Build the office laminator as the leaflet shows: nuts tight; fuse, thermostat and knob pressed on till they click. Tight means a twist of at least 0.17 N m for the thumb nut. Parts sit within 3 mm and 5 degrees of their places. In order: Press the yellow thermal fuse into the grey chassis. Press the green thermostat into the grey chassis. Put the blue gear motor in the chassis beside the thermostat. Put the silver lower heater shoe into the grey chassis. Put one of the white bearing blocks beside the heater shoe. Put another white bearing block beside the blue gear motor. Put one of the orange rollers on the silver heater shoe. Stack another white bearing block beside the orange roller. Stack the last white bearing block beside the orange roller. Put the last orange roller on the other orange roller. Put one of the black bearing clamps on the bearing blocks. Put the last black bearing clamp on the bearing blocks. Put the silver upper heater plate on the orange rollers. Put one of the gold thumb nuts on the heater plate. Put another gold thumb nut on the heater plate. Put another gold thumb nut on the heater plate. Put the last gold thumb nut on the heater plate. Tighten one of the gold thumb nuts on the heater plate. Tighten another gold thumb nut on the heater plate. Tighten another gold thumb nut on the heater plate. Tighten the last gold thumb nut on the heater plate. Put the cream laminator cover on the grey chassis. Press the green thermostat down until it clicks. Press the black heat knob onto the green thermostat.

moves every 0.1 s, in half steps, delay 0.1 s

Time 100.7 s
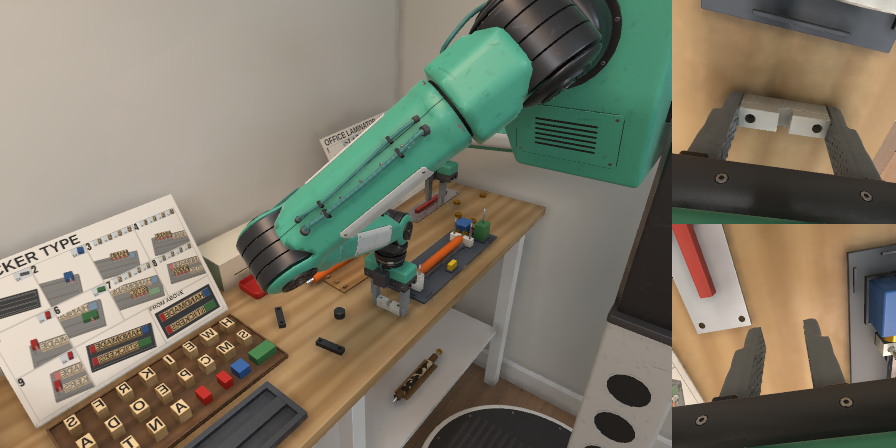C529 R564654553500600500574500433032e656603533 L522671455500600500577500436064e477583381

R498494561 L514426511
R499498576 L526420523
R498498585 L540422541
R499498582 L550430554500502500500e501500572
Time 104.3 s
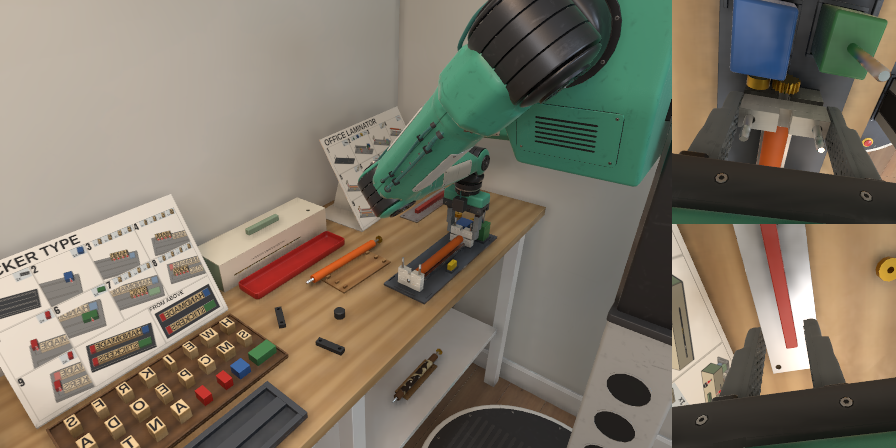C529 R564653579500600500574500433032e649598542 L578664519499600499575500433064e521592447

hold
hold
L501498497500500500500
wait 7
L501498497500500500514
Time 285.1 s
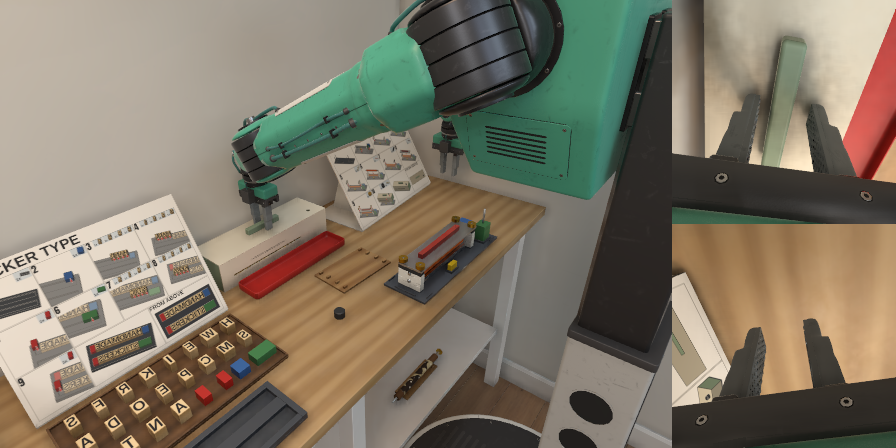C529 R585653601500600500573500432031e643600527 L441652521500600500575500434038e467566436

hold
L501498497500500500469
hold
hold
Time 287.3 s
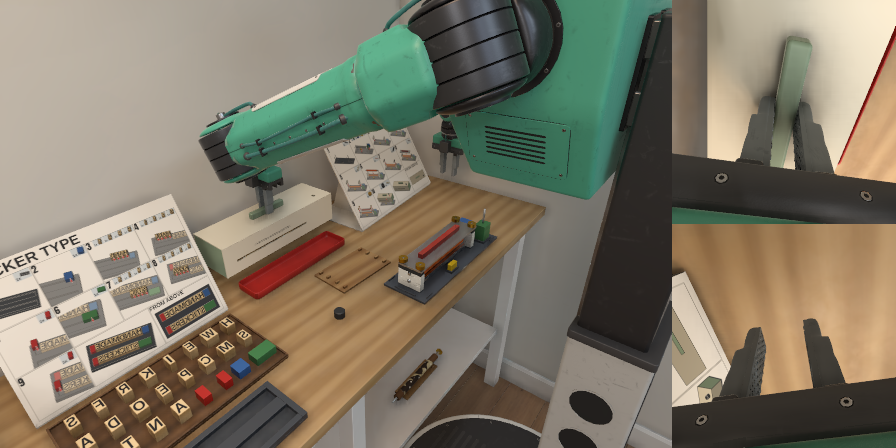C529 R585653601500600500573500432031e643600527 L452636511499600500576501434016e454561421

L590472437e475502448
L593474444e483500464
L594474455
L601476465499502498500
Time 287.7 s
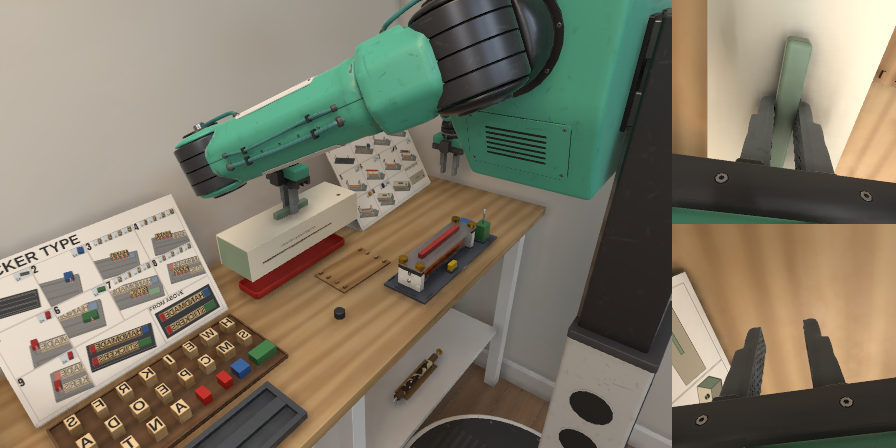C529 R585653601500600500573500432031e643600527 L469631502500600500576500435016e450562412

L606476472
L611478487
L611482500
L609484515
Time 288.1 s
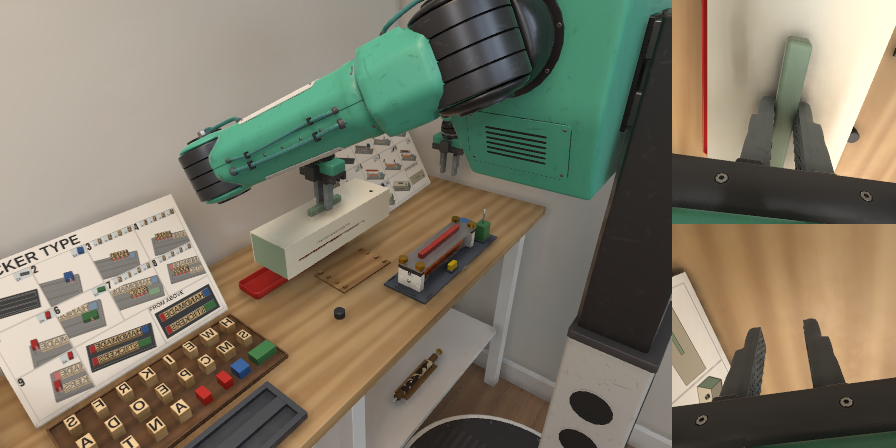C529 R585653601500600500573500432031e643600527 L494627500500600500575500434016e453565415

L605484525
L600484534e544506570
L595486541e549502574
L588484549
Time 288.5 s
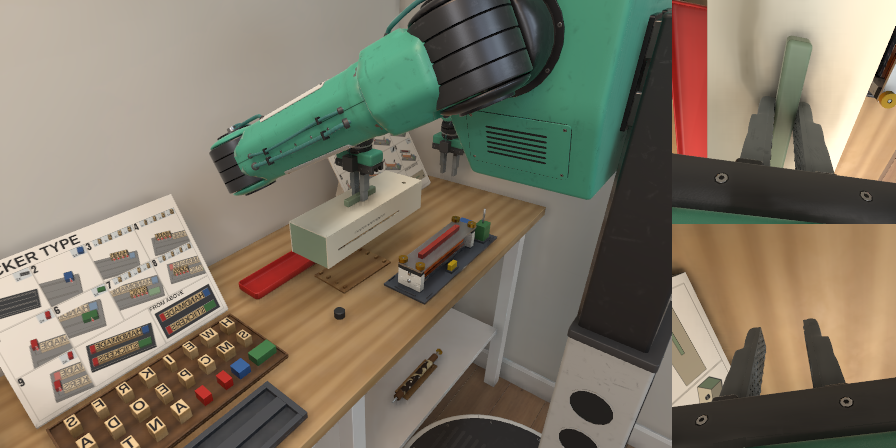C529 R585653601500600500573500432031e643600527 L513625507500600499575500434016e462567429

L580484557502502499500
L578488565
L576492566
L563492554
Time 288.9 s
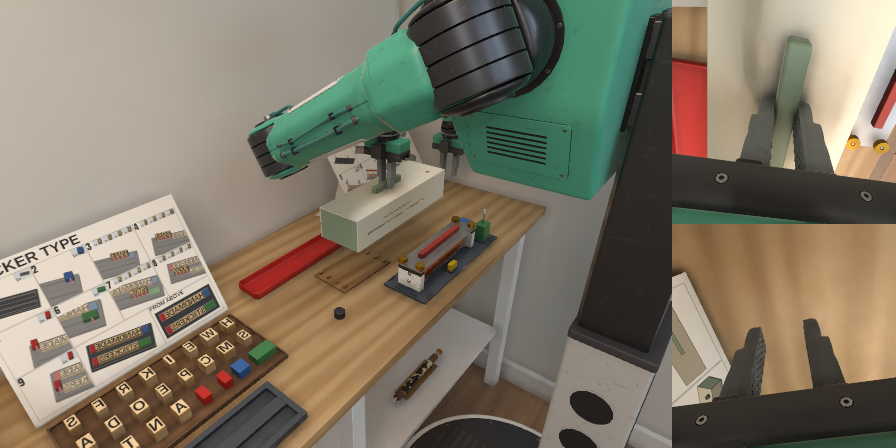C529 R585653601500600500573500432031e643600527 L529623521500600499575499434016e476567445

L545490538
L521492516
L505494502
hold
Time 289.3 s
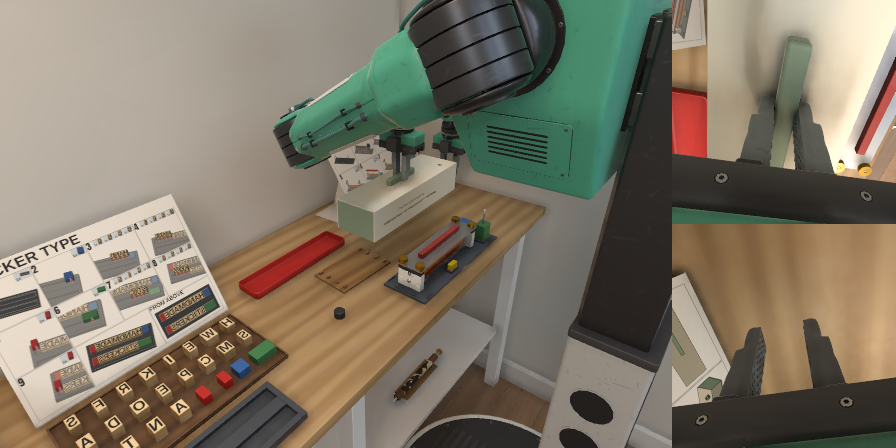C529 R585653601500600500573500432031e643600527 L536623526500600500575500433016e482566450

hold
L520494477
L544494457
L565498440e509514496
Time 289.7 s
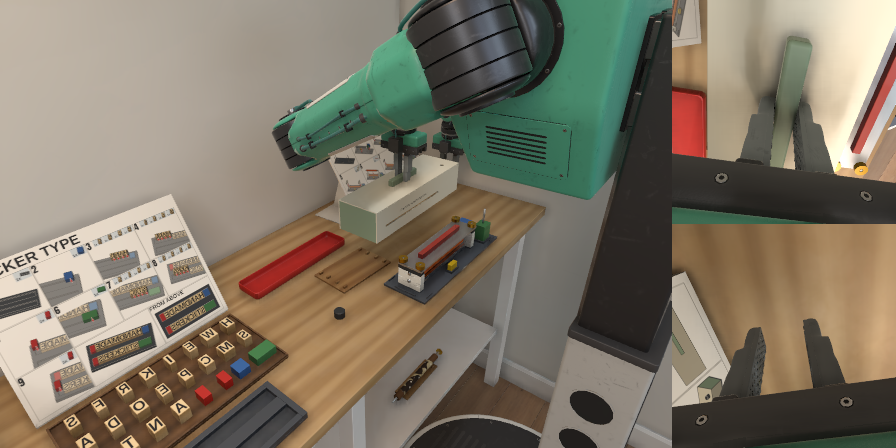C529 R585653601500600500573500432031e643600527 L540623522500600500575500434016e482568449

L578500432e515516499
L582494425
L578492427
L564502439
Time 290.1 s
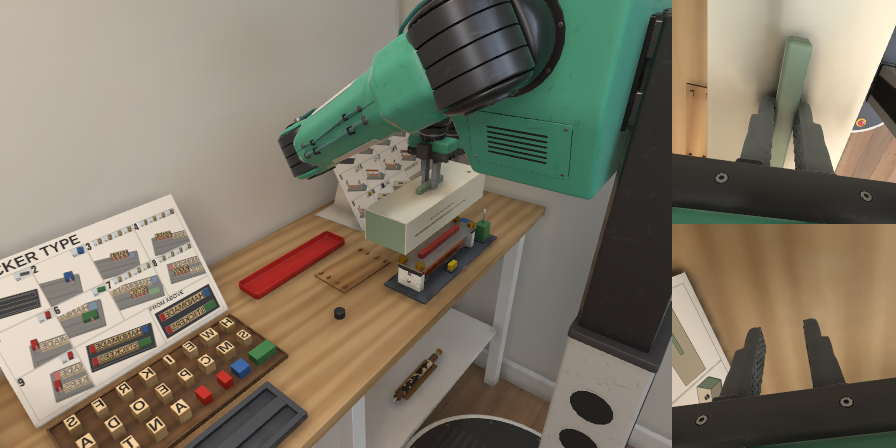C529 R585653601500600500573500432031e643600527 L556622508500600500575500434016e485572448

L546518453498500501500
L524550471
L506574488
L497576495
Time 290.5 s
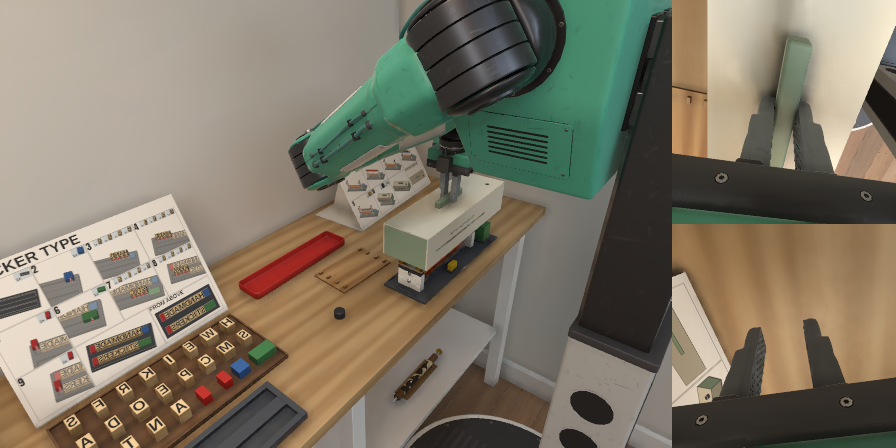C529 R585653601500600500573500432031e643600527 L563633502500600499575500434016e489578446

L497558499
L499530498
L501508497
hold
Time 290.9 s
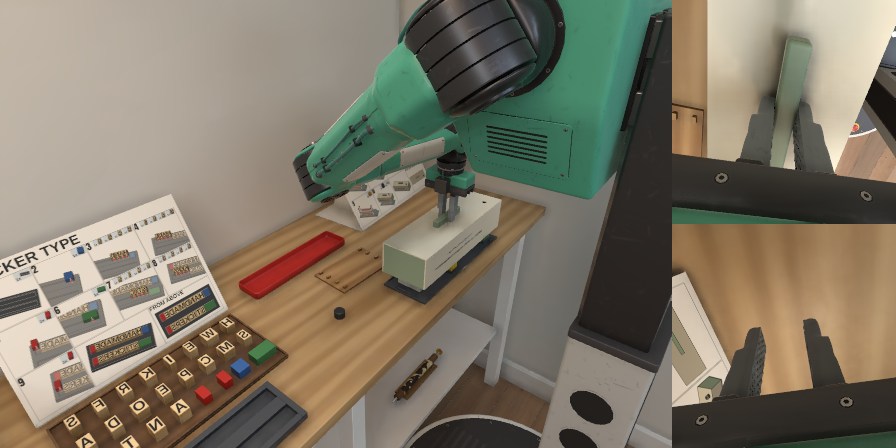C529 R585653601500600500573500432031e643600527 L562641502500600499575500434016e490581444

hold
L505508496
L506522495502502499500
L505524493
L504520494
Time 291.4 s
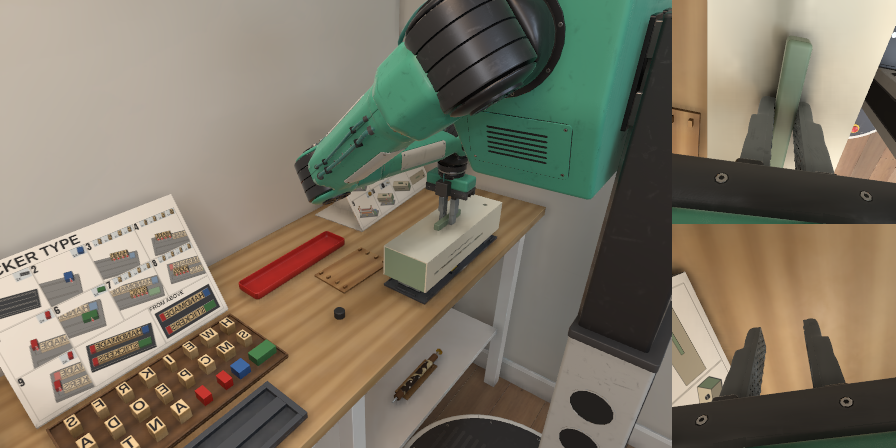C529 R585653601500600500573500432031e643600527 L563645502500600500574500433016e491583443

L502520495
L502520495
L501510497
hold
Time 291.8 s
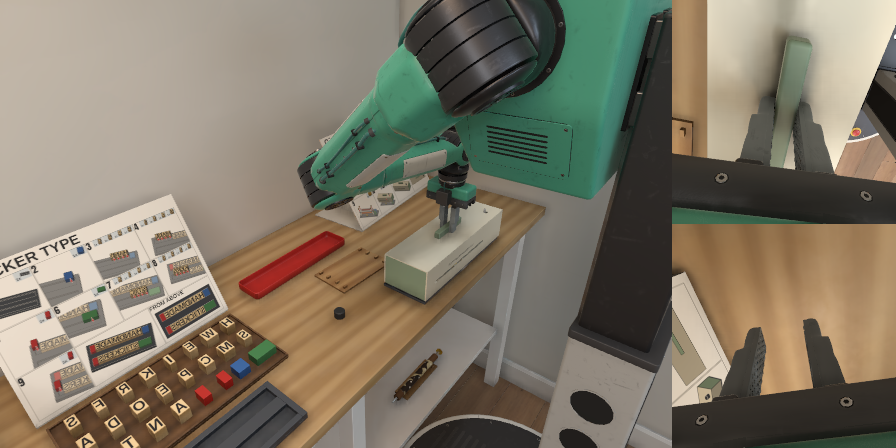C529 R585653601500600500573500432031e643600527 L564649501499600501574501433016e492584442

hold
hold
L499494498
L500486500
L500490500
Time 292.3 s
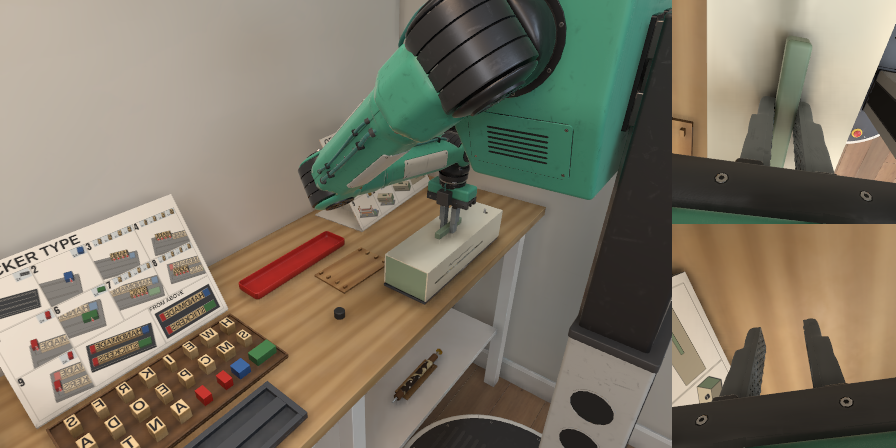C529 R585653601500600500573500432031e642600527 L564648501500600500574500433016e492584443

L501498497
L500506496
L500506496e502498504
Le500496504
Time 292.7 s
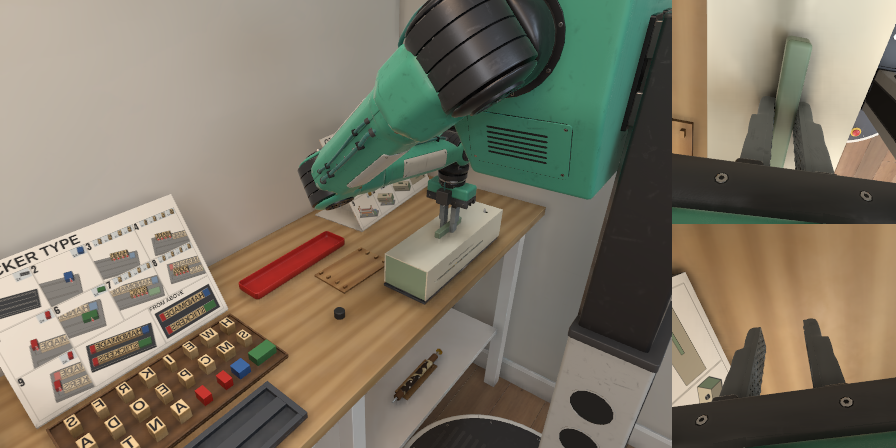C529 R585653601500600500573500432031e643600527 L564649502500600500574500433016e492584443

hold
hold
hold
L501496497
L502490499
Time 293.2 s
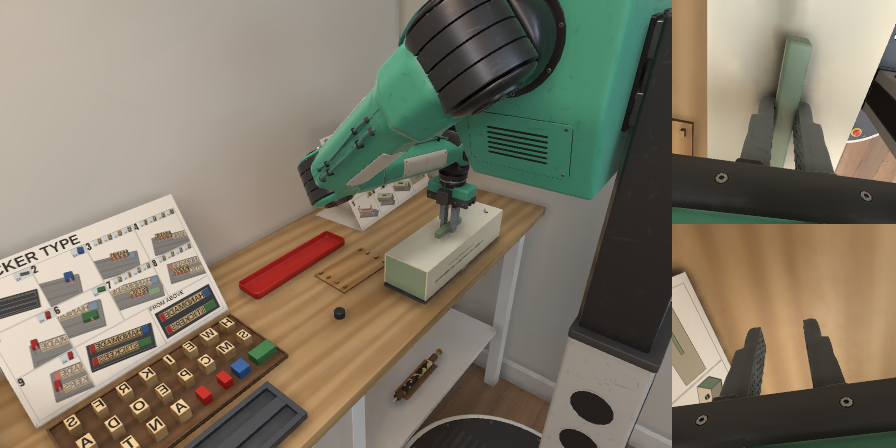C529 R585653601500600500573500432031e642600527 L564649501500600500574500433016e492583443

L501492497
L500500496
L500506496
L501506497
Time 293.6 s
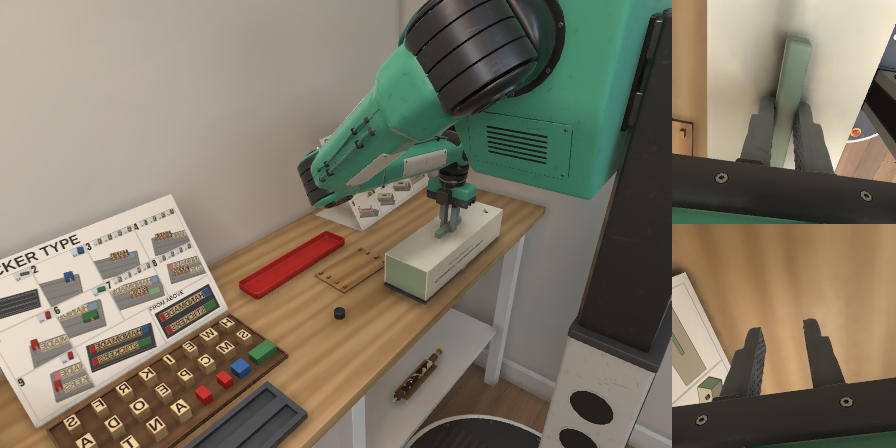C529 R585653601500600500573500432031e643600527 L564649502500600500574500433016e492584443

hold
hold
L501498497
L500490496
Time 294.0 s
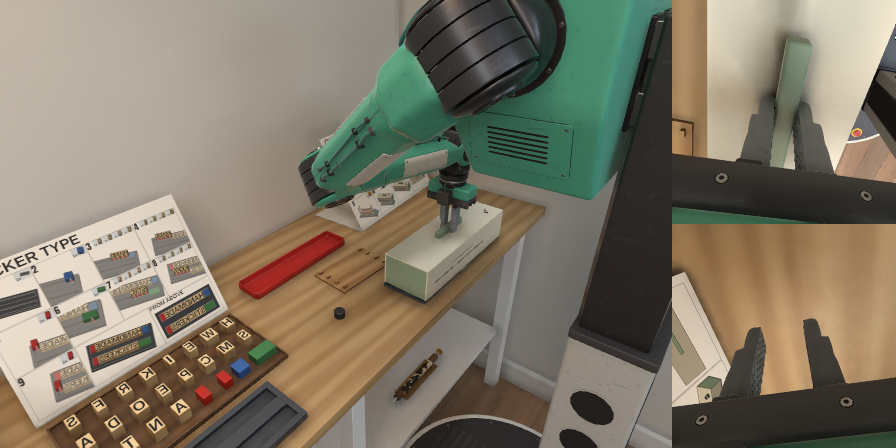C529 R585653601500600500573500432031e642600527 L564649502500600500574500433016e492584443

L500492496
L501498497
L501506497
L500506496
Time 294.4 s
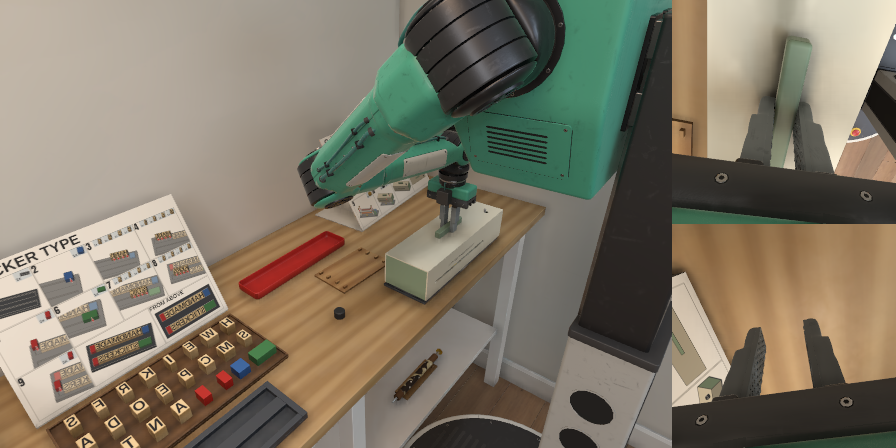C529 R585653601500600500573500432031e643600527 L564649501500600500574500433016e492584443

L498506496
hold
L498506496
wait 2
L497498495
L495492494
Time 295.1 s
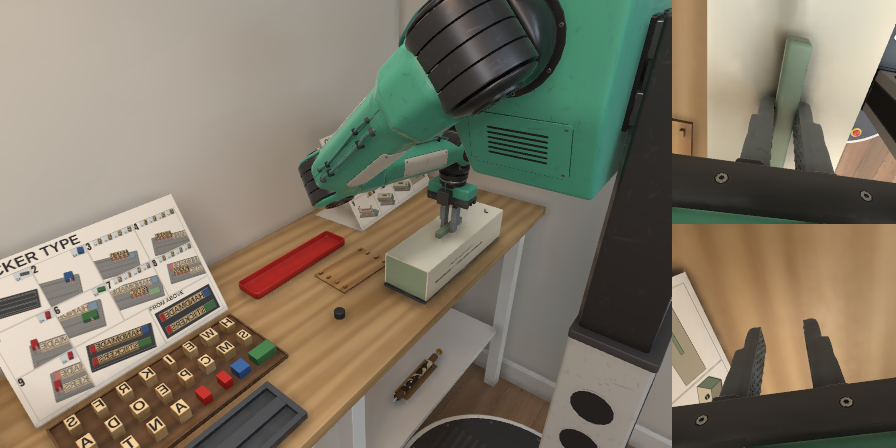C529 R585653601500600500573500432031e642600527 L564649501500600500574500433016e492584443

hold
L500496496
L503504496
L502506499
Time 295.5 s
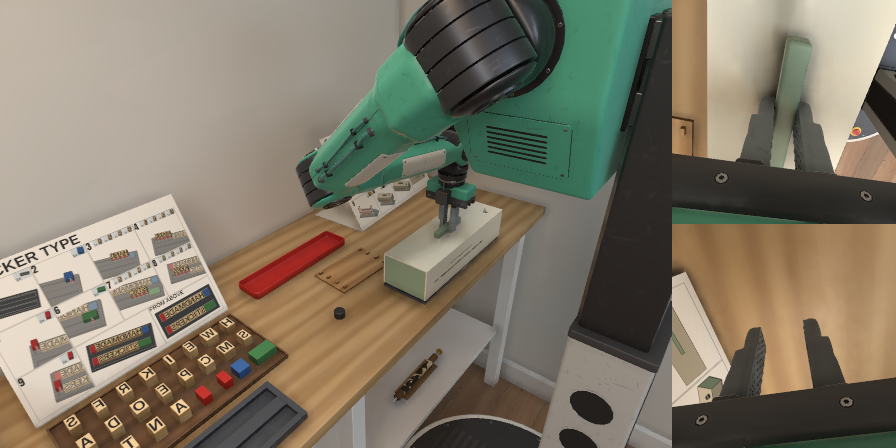C529 R585653601500600500573500432031e643600527 L563649501500600500574500433016e492584442

L502506499
hold
hold
hold
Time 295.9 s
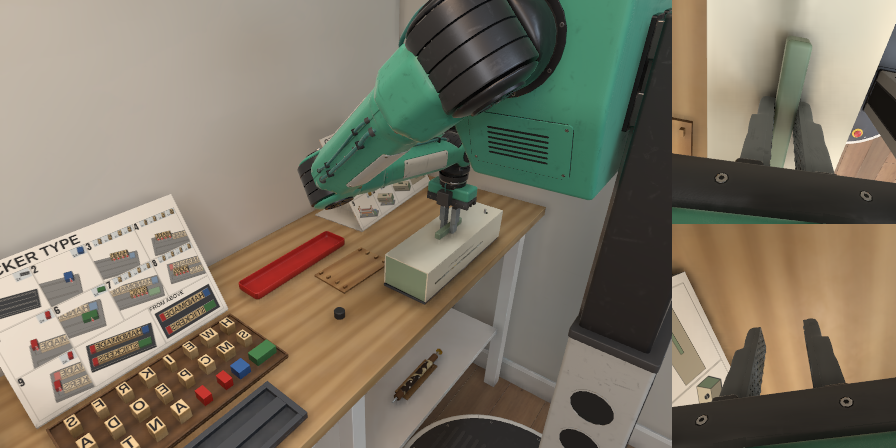C529 R585653601500600500573500432031e642600527 L564649501499600501574501433016e492584443

L499494498
L498488496
L500492496
L501500497
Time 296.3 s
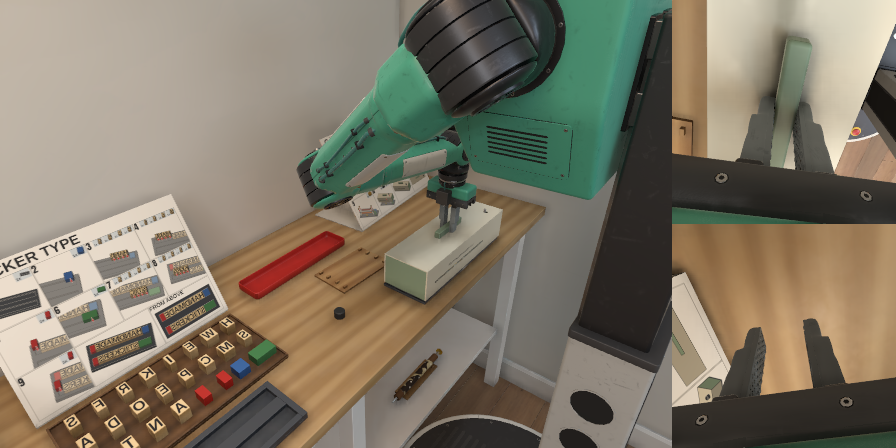C529 R585653601500600500573500432031e643600527 L564648501500600500574500433016e492584443

L501504497
L501504497
hold
L499504498
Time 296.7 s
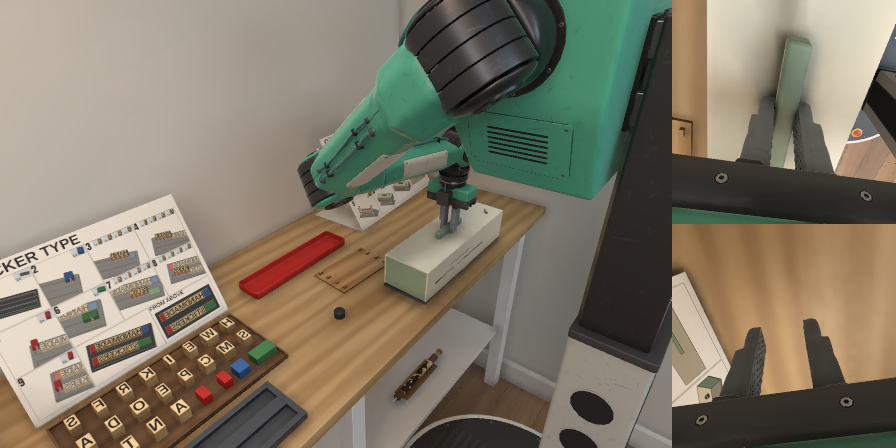C529 R585653601500600500573500432031e643600527 L564649501499600501574501433016e492584443

hold
hold
L499494498
L501488497
L502490499
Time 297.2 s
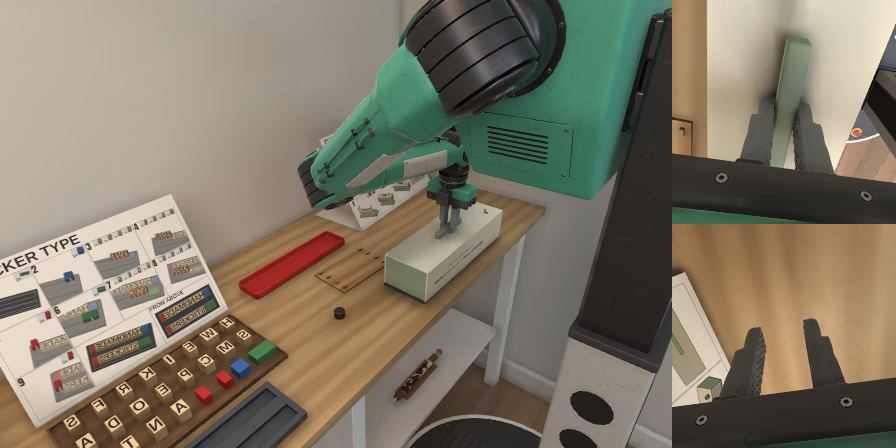C529 R585653601500600500573500432031e642600527 L564648501500600500574500433016e492584443

L503498496
L503506496
L503508496
hold
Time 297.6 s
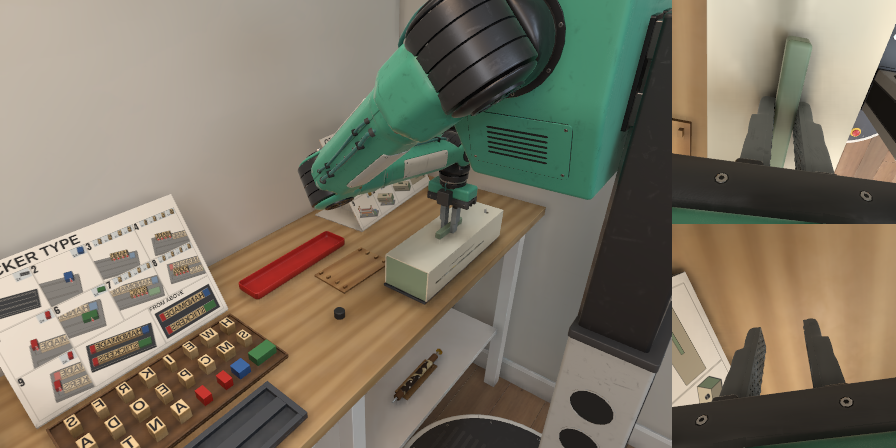C529 R585653601500600500573500432031e643600527 L564649501499600500574501433016e493584443

L499504498
hold
hold
L499496498
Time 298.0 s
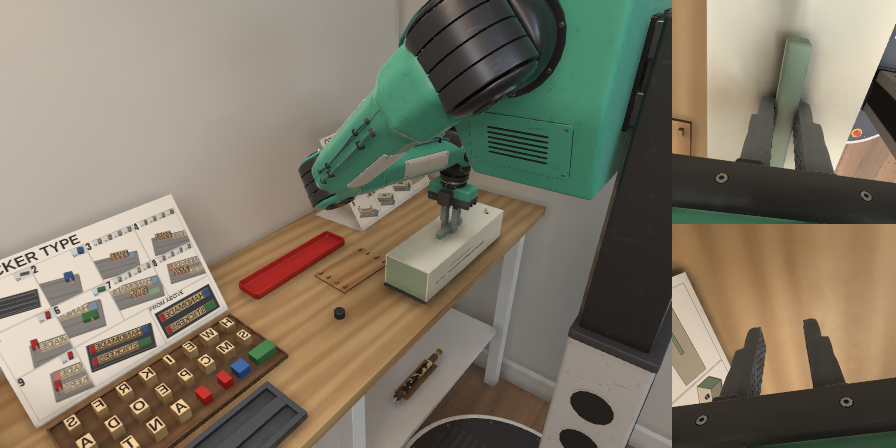C529 R585653601500600500573500432031e642600527 L564649501499600501574501433016e493584443

L498490496
L498492496
L500498496
L501504497
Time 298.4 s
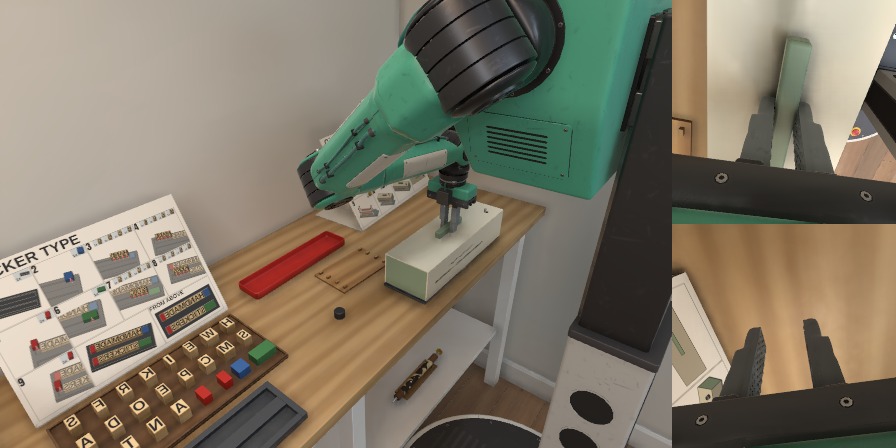C529 R585653601500600500573500432031e643600527 L564649501500600500574500433016e492584442

L501506497
L499506498
L499506498
hold
